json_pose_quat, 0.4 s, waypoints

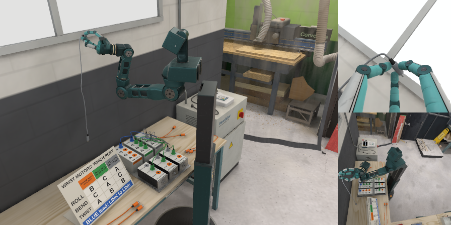R 582 10 936, 91 -3 42, -11 -98 16, 17, tips 0 -17 151, 16 9 152, -13 8 151. Base. Camera -238 1325 1252, 22 -85 -48, -97 -24 -2
{"arm": {"position": [0.582, 0.010, 0.936], "rotation": [0.090, 0.539, 0.040, 0.836], "gripper": 0.017, "thumb": [0.000, -0.017, 0.151], "index": [0.016, 0.009, 0.152], "middle": [-0.013, 0.008, 0.151]}, "base": [0.000, 0.000, 0.000]}

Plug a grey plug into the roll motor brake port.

{"arm": {"gripper": 0.002, "thumb": [0.001, -0.012, 0.149], "index": [0.006, -0.002, 0.145], "middle": [-0.008, 0.011, 0.149]}}
